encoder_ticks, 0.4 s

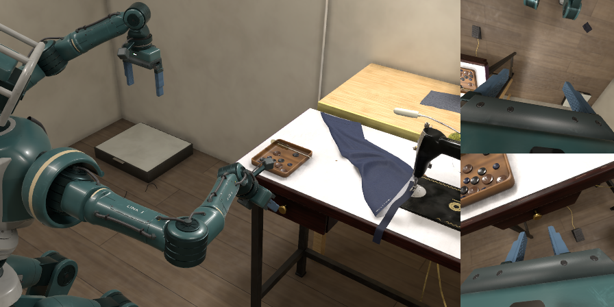R joints 59 84 -67 107 58 -50 -138, 513 -454 89, 64 -9 -76, -14 -99 -1, 44. L joints 111 -4 -72 53 98 -115 62, 479 -39 344, 0 0 -100, 0 100 0, 110. Torso joints 180. Camera -511 -1137 1045, 66 52 -54, 61 -79 -1
2715,3002,1285,3270,2713,1482,482,44,3312,2007,1225,2655,3167,738,2756,110,180

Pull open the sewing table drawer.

2708,2986,1284,3251,2699,1490,482,44,3312,2007,1225,2655,3167,738,2756,110,180
